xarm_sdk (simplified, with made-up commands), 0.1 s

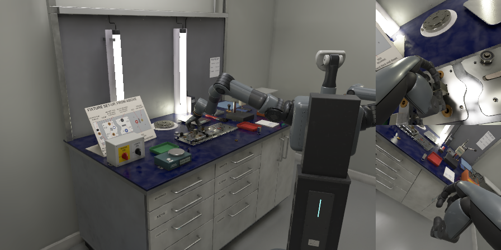R 520 -121 174, 0 0 -100, 54 84 0, 10, tips 17 28 108, 26 65 109, 6 44 75, -13 40 67. L 377 717 49, 9 -21 -97, -26 -95 18, 6, tips 17 -30 107, 25 -60 109, 6 -45 63, -14 -43 57. Base. Camera -1460 244 733, 91 26 -32, 27 -96 0
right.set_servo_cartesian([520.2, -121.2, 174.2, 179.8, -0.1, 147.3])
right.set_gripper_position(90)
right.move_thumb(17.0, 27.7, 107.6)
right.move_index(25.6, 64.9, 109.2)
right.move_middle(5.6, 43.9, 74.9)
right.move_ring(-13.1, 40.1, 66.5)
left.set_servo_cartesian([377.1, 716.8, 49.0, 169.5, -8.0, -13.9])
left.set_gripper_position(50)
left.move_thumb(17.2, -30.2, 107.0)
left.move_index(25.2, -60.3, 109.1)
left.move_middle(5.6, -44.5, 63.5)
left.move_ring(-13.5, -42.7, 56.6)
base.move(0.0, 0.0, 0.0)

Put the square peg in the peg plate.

right.set_servo_cartesian([520.1, -121.7, 174.2, 179.8, -0.1, 147.3])
right.set_gripper_position(89)
right.move_thumb(17.1, 27.8, 107.6)
right.move_index(25.3, 65.0, 109.2)
right.move_middle(5.6, 43.8, 74.6)
right.move_ring(-13.2, 40.2, 66.2)
left.set_servo_cartesian([376.4, 719.8, 47.8, 169.7, -7.8, -13.9])
left.set_gripper_position(0)
left.move_thumb(19.6, -43.1, 101.9)
left.move_index(24.2, -47.2, 101.4)
left.move_middle(5.6, -44.8, 64.0)
left.move_ring(-13.4, -42.7, 56.5)
